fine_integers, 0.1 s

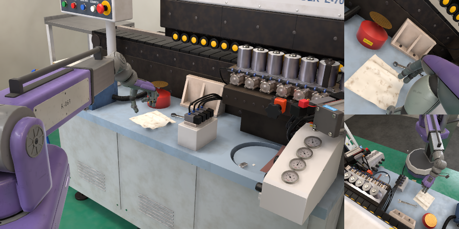R 346 696 121, 8 5 -100, 85 52 9, 56, tips 15 12 122, 24 83 123, 7 83 123, -8 31 79, -18 32 70. Camera 297 -590 669, 11 90 -41, 99 -11 2
34568,69564,12068,15206,26962,1215,5571,1531,1234,12234,2355,8290,12288,656,8321,12295,-843,3106,7854,-1804,3242,7025

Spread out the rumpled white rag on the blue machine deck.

34876,69935,11651,15219,26980,1102,5603,1546,1206,12234,2351,8267,12296,652,8343,12297,-841,3087,7803,-1780,3267,7086
